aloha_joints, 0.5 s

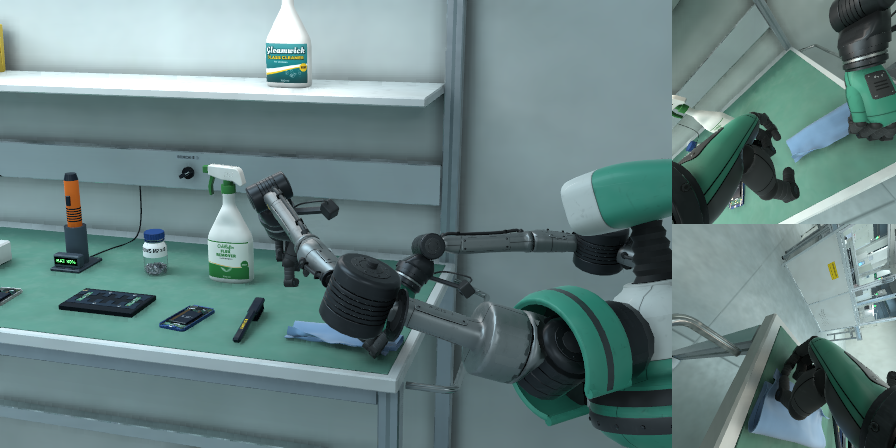R joints 119 -8 -93 63 117 -54 -70, 534 263 820, 37 19 -91, -57 82 -6, 0, tips 17 40 106, 19 52 108, 7 44 72, -10 40 64, -21 39 58. L joints -25 118 57 73 129 -74 -41, 621 372 950, 0 1 -100, -69 73 1, 29, tips 16 -17 107, 16 -78 108, 6 -44 75, -10 -40 66, -21 -39 59. Torso joints 80. Camera -735 1039 1493, 84 -46 -27, -48 -88 0
[-0.432, 2.060, 1.002, 1.273, 2.259, -1.286, -0.707, 0.30, 0.016, -0.017, 0.107, 0.016, -0.078, 0.108, 0.006, -0.044, 0.075, -0.010, -0.040, 0.066, -0.021, -0.039, 0.059, 2.075, -0.140, -1.615, 1.095, 2.043, -0.945, -1.214, 0.00, 0.017, 0.040, 0.106, 0.019, 0.052, 0.108, 0.007, 0.044, 0.072, -0.010, 0.040, 0.064, -0.021, 0.039, 0.058, 0.080]

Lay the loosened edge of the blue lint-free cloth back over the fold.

[-0.433, 2.061, 1.002, 1.272, 2.260, -1.285, -0.707, 0.31, 0.015, -0.016, 0.107, 0.016, -0.078, 0.108, 0.006, -0.044, 0.074, -0.010, -0.040, 0.065, -0.021, -0.039, 0.059, 2.071, -0.133, -1.613, 1.095, 2.042, -0.949, -1.222, 0.00, 0.019, 0.054, 0.099, 0.022, 0.040, 0.100, 0.007, 0.044, 0.066, -0.010, 0.040, 0.059, -0.020, 0.039, 0.054, 0.080]
